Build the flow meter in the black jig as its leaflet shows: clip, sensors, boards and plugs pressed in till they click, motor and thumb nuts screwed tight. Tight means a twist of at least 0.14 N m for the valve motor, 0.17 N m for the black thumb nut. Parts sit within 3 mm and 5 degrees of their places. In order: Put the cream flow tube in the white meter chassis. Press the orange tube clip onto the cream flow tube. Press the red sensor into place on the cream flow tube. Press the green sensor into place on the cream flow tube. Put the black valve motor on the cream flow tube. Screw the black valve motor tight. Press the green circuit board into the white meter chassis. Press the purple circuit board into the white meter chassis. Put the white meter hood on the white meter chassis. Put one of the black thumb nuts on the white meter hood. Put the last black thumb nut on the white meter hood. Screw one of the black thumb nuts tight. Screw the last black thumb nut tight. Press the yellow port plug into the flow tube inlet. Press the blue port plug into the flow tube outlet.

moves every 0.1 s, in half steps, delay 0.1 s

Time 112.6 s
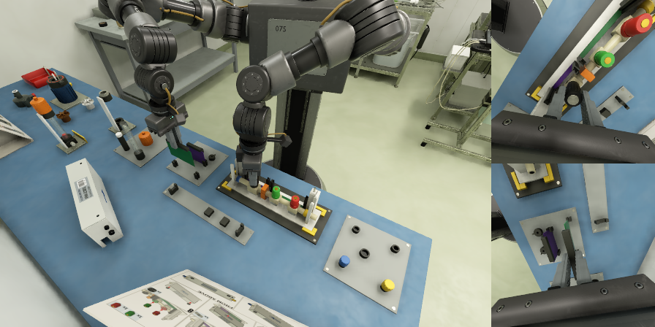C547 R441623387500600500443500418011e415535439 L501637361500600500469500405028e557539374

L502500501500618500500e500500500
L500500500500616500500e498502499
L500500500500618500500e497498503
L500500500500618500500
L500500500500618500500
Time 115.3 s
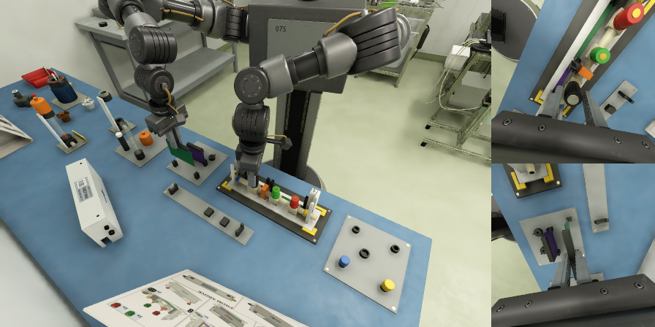C547 R441623387500600500443500418011e415535439 L501637361500600500497500400037e559548370

L502500501500384500500e500500500
L502500501500384500500e497498501
L499500502500384500500e497500501
L500498500500384500500e498502499
L500498500500384500500e497500501
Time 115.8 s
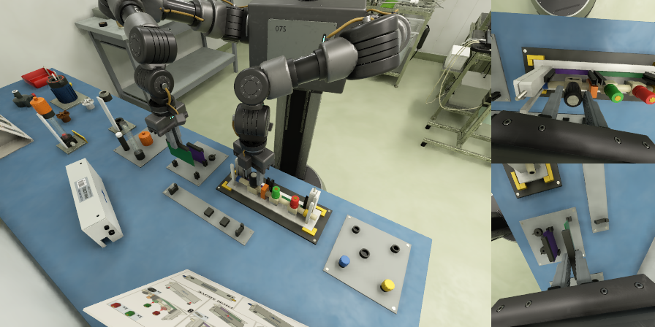C547 R441623387500600500443500418011e415535439 L501637361500600500584500446037e559548370

L500500500500384500500e499498502
L502500501500384500500e497500501
L500500500500384500500e500500500
L500500500500382500500e500500500
L500500500500384500500e498504499
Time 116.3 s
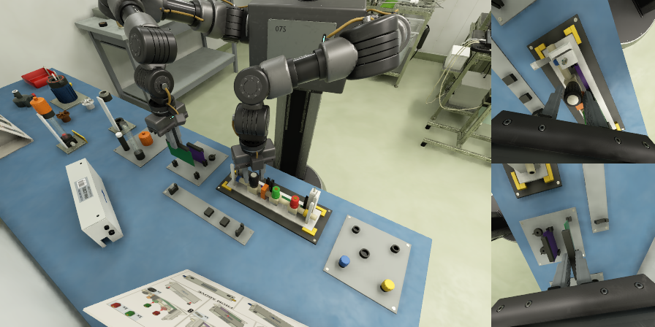C547 R441623387500600500443500418011e415535439 L501637361500600500589500545037e559548370

L500498500500384500500e500500500
L502500501500384500500e499496502
L502500501500384500500e497500501
L500498500500410500500e500500500
L500500500500452500500
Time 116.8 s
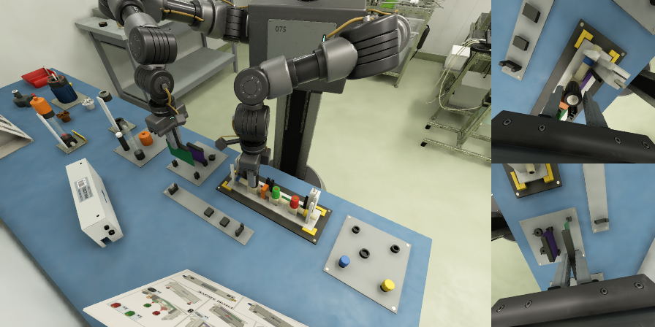C547 R441623387500600500443500418011e415535439 L501637361500600500509500600037e559548370

hold
hold
L500498500500500500486
hold
hold
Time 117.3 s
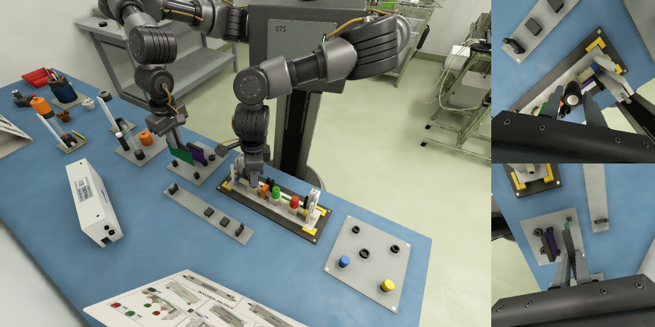C547 R441623387500600500443500418011e415535439 L501637361500600500496500600034e559548370

hold
hold
hold
L502500501500526500493
L502500501500570500504
L502500501500604500500
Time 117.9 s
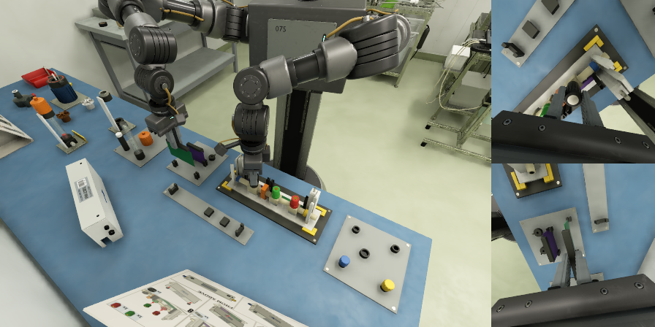C547 R441623387500600500443500418011e415535439 L501637361500600500518500598028e559547370

L500500500500614500500e494468515
L500500500500618500500
L500502500500616500500
L500502500500616500500
L500500500500616500500e497486507
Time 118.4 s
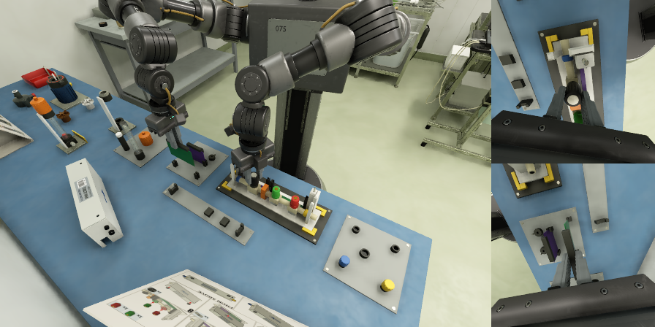C547 R441623387500600500443500418011e415535439 L501637361500600500594500535028e557540374

L500500500500618500500e500500500
L500500500500616500500
L500500500500616500500e499498502
L500502500500618500500e500500500
L500500500500618500500e501504498
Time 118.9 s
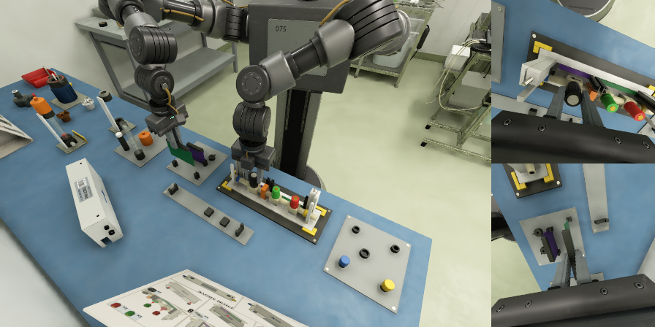C547 R441623387500600500443500418011e415535439 L501637361500600500578500438028e557539374

L500500500500618500500e500500500
L500502500500618500500e500500500
L502502501500618500500e498500499
L502500501500618500500e501502498
L500500500501616498500e498506499
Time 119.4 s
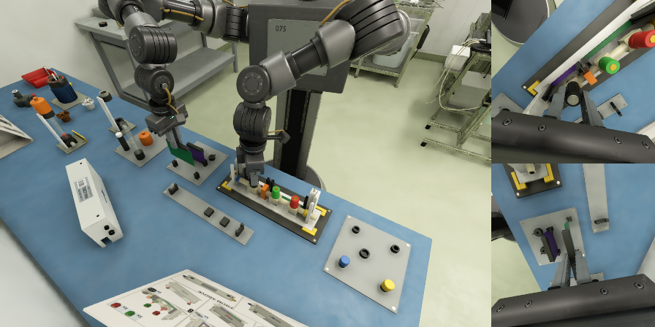C547 R441623387500600500443500418011e415535439 L501637361500600500485500401028e557539374

L500500500501618498500e497504501
L502500501500618500500e497500501
L502502501500618500500e500500500
L502502501500618500500
L502502501500618500500
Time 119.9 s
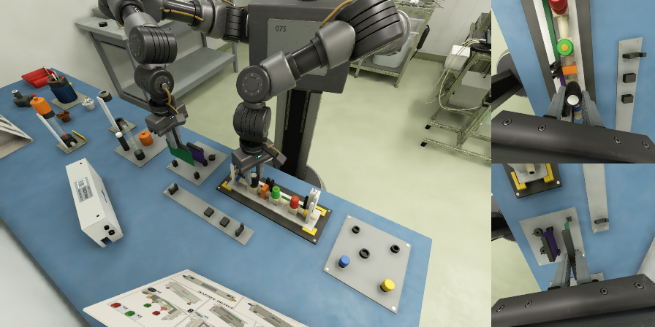C547 R441623387500600500443500418011e415535439 L501637361500600500407500463028e557539374

L502502501500618500500
L502502501500592500500
L502500501501548498500
hold
L502500501500502500500
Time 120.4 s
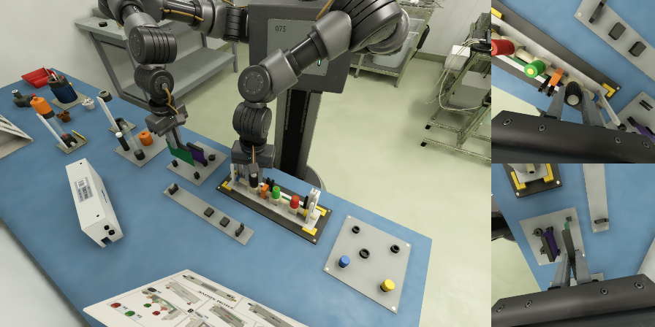C547 R441623387500600500443500418011e415535439 L501637361500600500403500525028e555535377

hold
hold
L500500500501500498514
L500500500501500498509
hold
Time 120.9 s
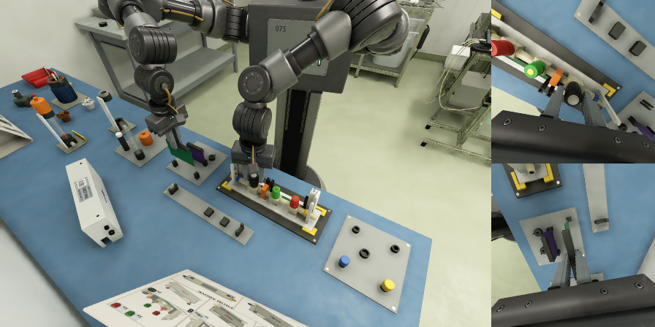C547 R441623387500600500443500418011e415535439 L501637361500600500403500525042e555535378

hold
L500500500499492502500
L500500500499454502500
L502500501500412500500
L502500501500390500500
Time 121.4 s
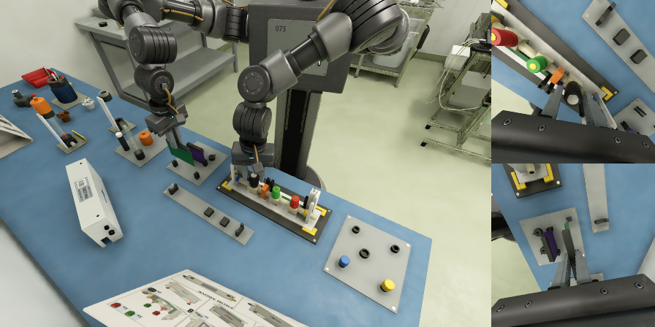C547 R441623387500600500443500418011e415535439 L501637361500600500400500494037e556537376

L500500500500384500500
L500500500500384500500
L500500500500386500500
L500500500500384500500
L502500501500384500500
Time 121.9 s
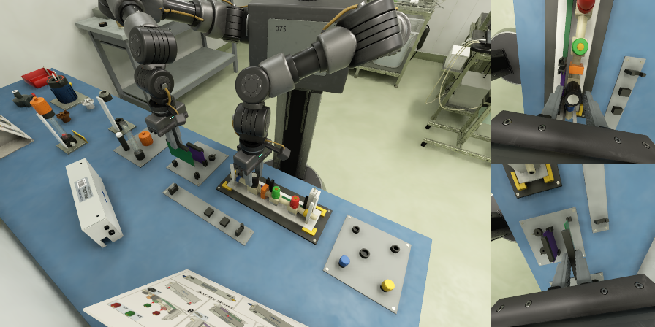C547 R441623387500600500443500418011e415535439 L501637361500600500453500412037e558544371

L500500500500386500500
L500500500500386500500
L500500500500384500500e500516496
L500500500500384500500e497500501
L502500501500384500500e497494503
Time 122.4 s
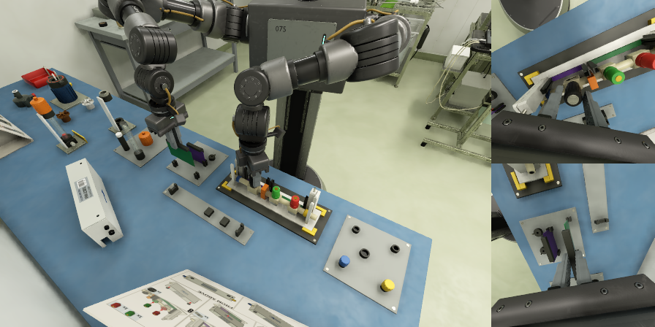C547 R441623387500600500443500418011e415535439 L501637361500600500551500414037e559549369

L502498501500384500500e497498501
L500500500500384500500e497496503
L500500500500384500500
L500500500500384500500e500502500
L500500500500384500500e499498502
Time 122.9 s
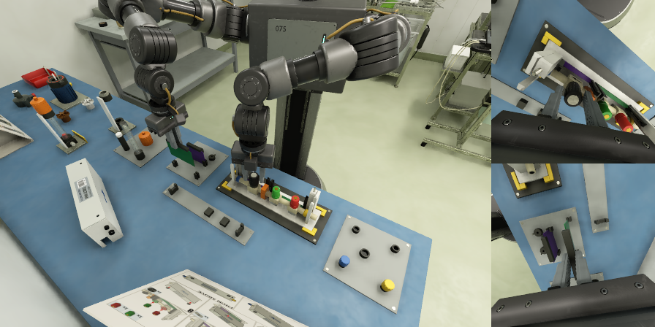C547 R441623387500600500443500418011e415535439 L501637361500600500600500499037e559549369

L502500501500384500500e497500501
L499498502500384500500e500500500
L500498500500384500500e499496502
L500500500500384500500e497500501
L502500501500384500500e500500500
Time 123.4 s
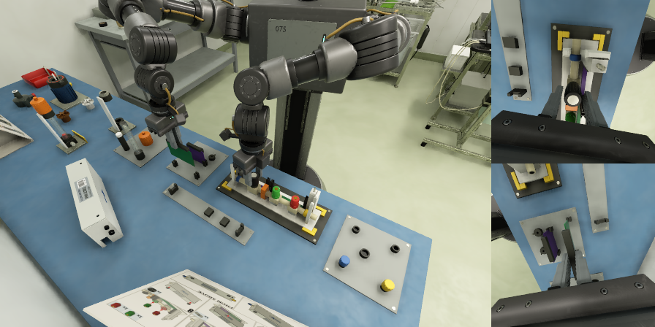C547 R441623387500600500443500418011e415535439 L501637361500600500552500585037e559548370

L500500500500384500500e500500500
L502500501500384500500e500500500
L500500500500392500500e500500500
L500500500500430500500
L500500500500472500500
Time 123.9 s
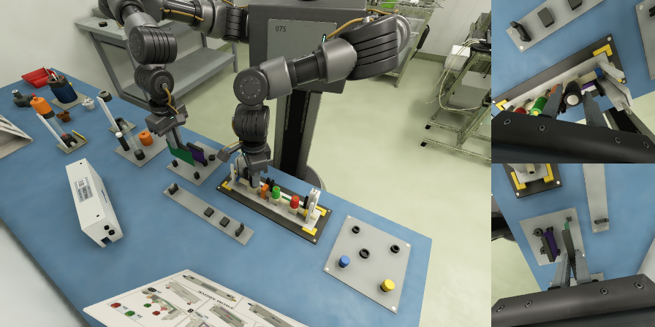C547 R441623387500600500443500418011e415535439 L501637361500600500465500594037e559549370

hold
L502500501500500500486
hold
hold
hold
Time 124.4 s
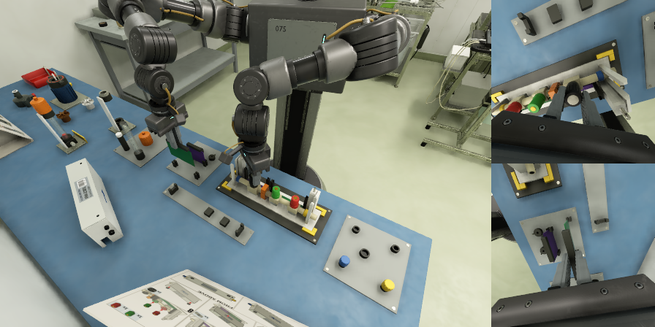C547 R441623387500600500443500418011e415535439 L501637361500600500463500593028e559549370

L500500500500508500500
L500500500500544500493
L500500500500584500504
L500500500500606500500e495474511
L500500500500612500500
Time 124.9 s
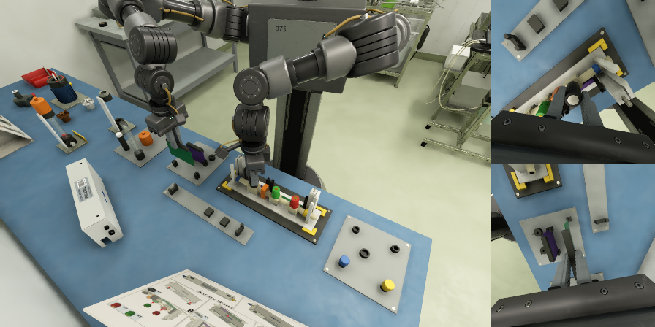C547 R441623387500600500443500418011e415535439 L501637361500600500511500599028e558546371

L500500500500612500500
L500500500500612500500e494472515
L500500500500612500500
L502500501500612500500e499484508
L502500501502610501500e502496501
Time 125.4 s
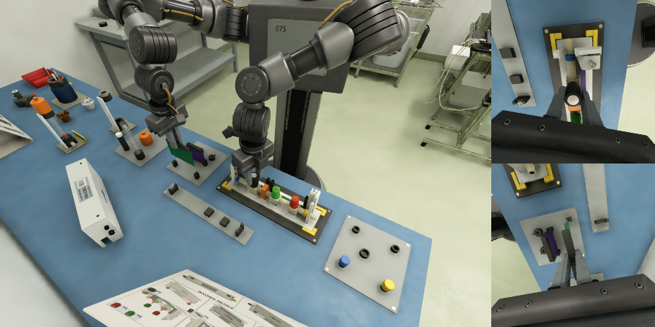C547 R441623387500600500443500418011e415535439 L501637361500600499589500546028e557540374

L500500500502612501500e502504496
L500500500500610500500
L502500501500612500500e500500500
L502500501500612500500e503504497
L500500500500610500500e501504498
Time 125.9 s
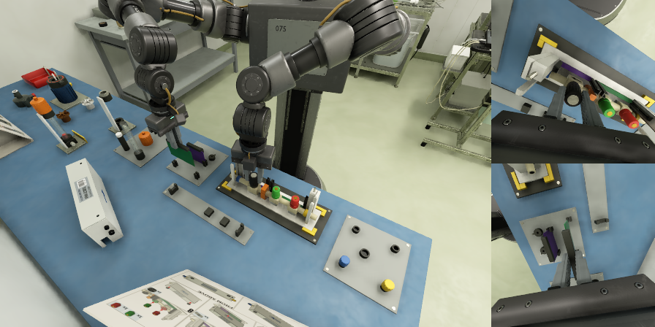C547 R441623387500600500443500418011e415535439 L501637361500600500587500451028e557540374

L500500500500612500500e500500500
L502500501500612500500e497500501
L502500501500612500500e497500501
L502500501501612498500e497500501
L502500501501614498500e498504499
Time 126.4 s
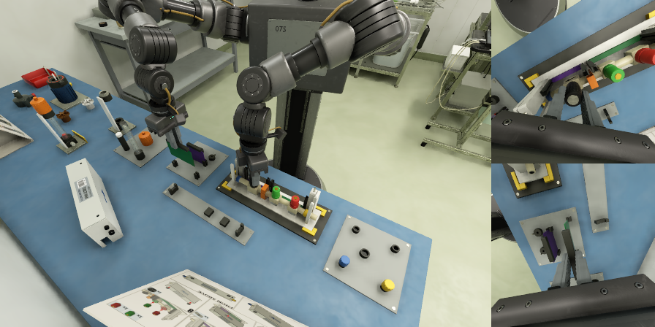C547 R441623387500600500443500418011e415535439 L501637361500600500507500400028e557540374

L502500501500612500500
L502500501500612500500e497498503
L501500503500614500500e498504499
L499500502500616500500e499506497
L501500503501608498500e497502501
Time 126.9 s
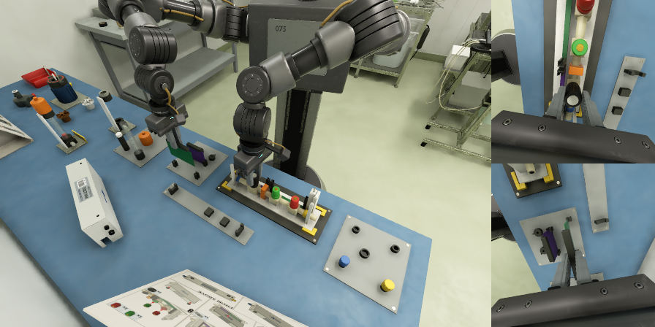C547 R441623387500600500443500418011e415535439 L501637361500600500421500439029e557540374

L501500503501570498500
L501500503500532500500
hold
hold
L501500503500504500515
L501500503500504500514
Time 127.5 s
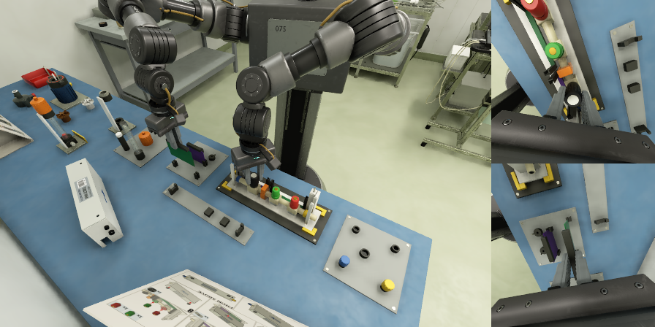C547 R441623387500600500443500418011e415535439 L501637361500600500406500465028e557539374

hold
hold
L500494500
L501466498
L505436498
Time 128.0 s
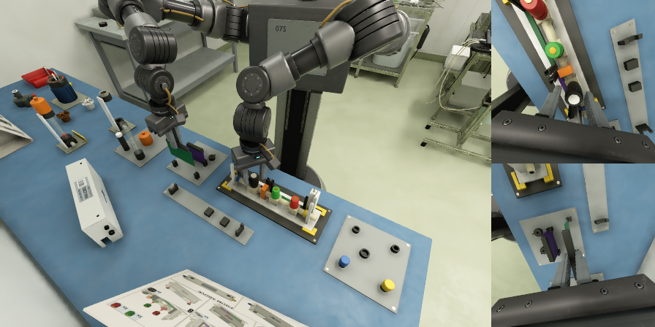C547 R441623387500600500443500418011e415535439 L501636361500600500406500466042e557538375

L519414491500496500500
R504494502 L537414483500494500507
R515468495 L562432472500492500500
R530440486 L583460463503490499513
R558430475e545450480 L597484456503488499500
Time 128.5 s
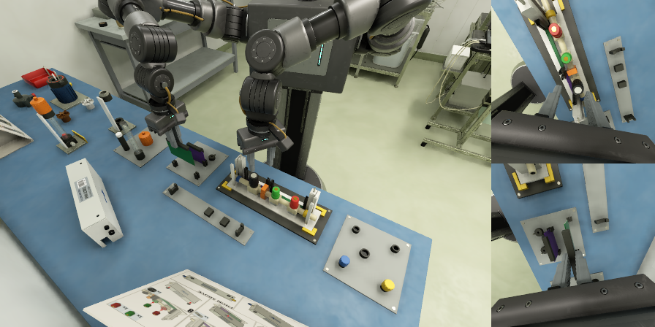C547 R443619387500600500443500418011e417531439 L510618357500600499407500462055e570525373

R585440464e569442466 L600500453500486500505
R599458459e578452453 L600508453500486500500
R605472455e578470448 L597510454500486500505
R605482455 L597508456500488500500
R605490455 L597508456501488498505
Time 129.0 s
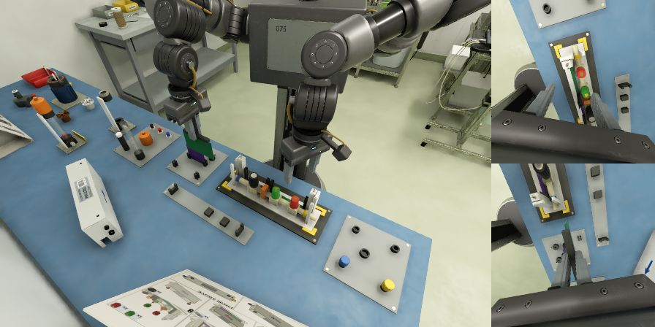C547 R465607377500600500443500418011e436521427 L535618346499600500413499452065e592524366

R608494454 L599508455501488498500
R610498455 L597510454500486500505
R610500455 L597510454500486500500e579516488
R608502454 L597510456500488500506e580528486
R605506455 L597510456500488500500e576528490
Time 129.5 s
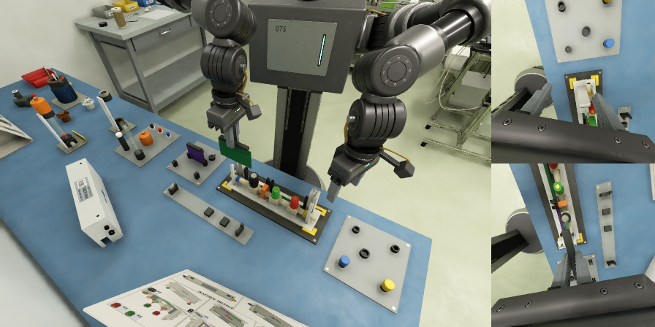C547 R493607366500600501443501418011e460523414 L560621334500600500419500442081e613528363

R605510455 L597508456498486499503
R605516455 L586508460499488497500
R602524458 L570506468499490497500
R581536467 L540504482e527514498
R556544476
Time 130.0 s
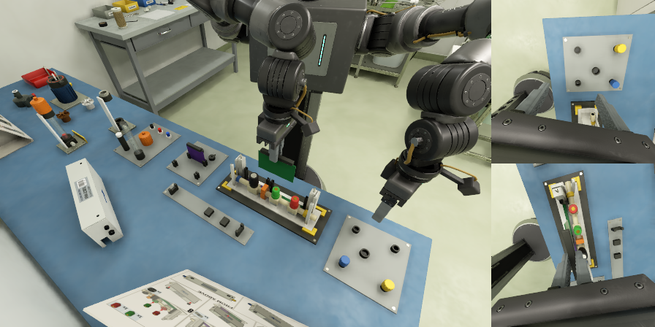C547 R520611355500600501443501418011e487530406 L582623324500600500425500434084e626532363

R527532487 L498500499500500500500
hold
hold
hold
hold
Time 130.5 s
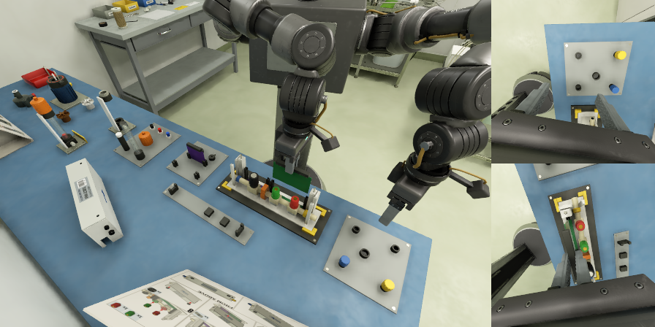C547 R525616352500600500443500418011e491534404 L582623324500600500425500434084e626532363

R503514499
R503530499
R503542499
R500546500
R500552500
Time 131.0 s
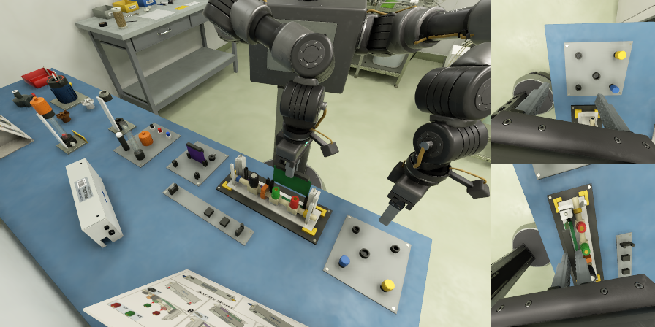C547 R526622352500600500443500418011e491538402 L582623324500600500425500434084e626532363

R501554503
R501544503
R501532503
R502524501500500500500
R502522501
